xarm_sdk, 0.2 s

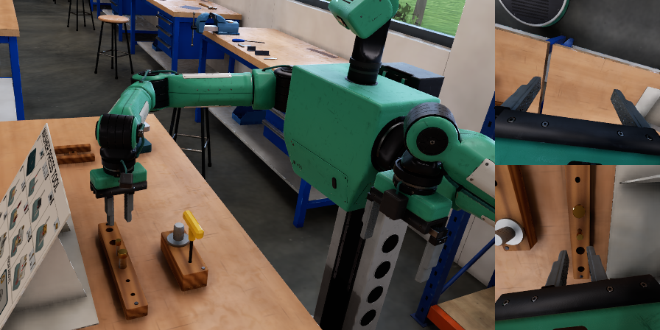R 629 -77 1003, -1 0 -100, 100 5 -1, 29. L 333 419 1171, 0 0 -100, 0 100 0, 110. Base. Camera 892 802 1592, -50 -75 -43, -85 51 11
right.set_servo_cartesian([628.7, -77.2, 1002.5, -179.6, 0.2, 92.7])
right.set_gripper_position(222)
left.set_servo_cartesian([332.9, 419.2, 1171.1, -180.0, -0.1, -180.0])
left.set_gripper_position(850)
base.move(0.0, 0.0, 0.0)

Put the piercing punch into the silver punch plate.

right.set_servo_cartesian([632.7, -65.4, 985.6, -180.0, 0.0, 92.8])
left.set_servo_cartesian([332.5, 418.6, 1171.6, -180.0, -0.1, -180.0])
base.move(0.1, 0.0, 0.0)
